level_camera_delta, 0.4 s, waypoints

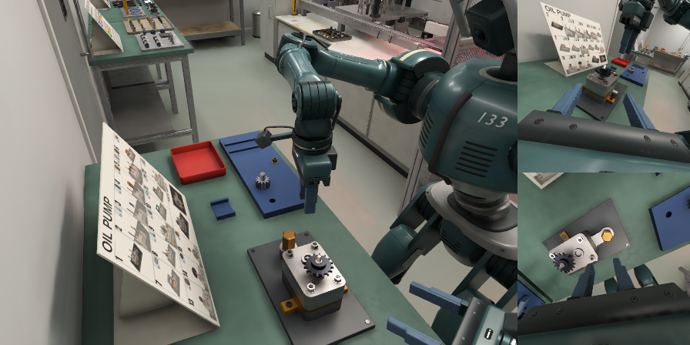R 87 447 541, 0 100 -1, -10 1 99, 34. L 222 494 333, -75 13 65, 66 1 75, 75. Base. Camera 631, -1 57 82, 100 2 0

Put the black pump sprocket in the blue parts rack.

R511522408499500501504 L500500500500500500500 B500500500
